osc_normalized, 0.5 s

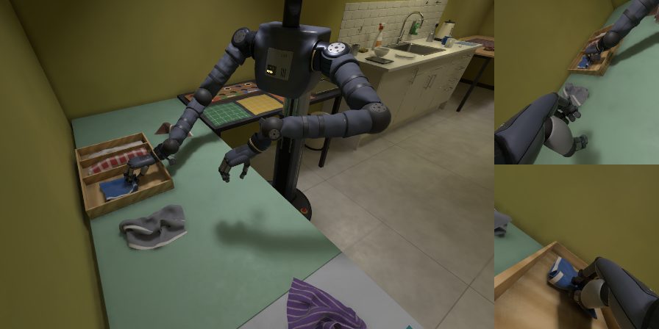R 748 -297 28, 52 -17 -83, 79 -26 55, 0, tips 17 40 125, 24 55 127, 5 54 127, -13 47 122, -28 49 110. L 571 137 182, 8 -3 -100, -66 75 -8, 34, tips 15 -22 124, 21 -71 125, 4 -71 125, -13 -72 122, -28 -73 109. Base. Camera 1059 566 732, -63 -48 -61, -62 78 2

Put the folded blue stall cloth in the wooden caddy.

[0.117, -0.045, 0.000, 0.000, 0.000, 0.000, 1.00, 0.000, 0.000, 0.000, 0.000, 0.000, 0.000, 0.000, 0.000, 0.000, 0.000, 0.000, 0.000, 0.000, 0.000, 0.000, 0.000, 0.000, 0.000, 0.000, 0.000, 0.000, 0.30, 0.000, 0.000, 0.000, 0.000, 0.000, 0.000, 0.000, 0.000, 0.000, 0.000, 0.000, 0.000, 0.000, 0.000, 0.000, 0.000, 0.000, 0.000]
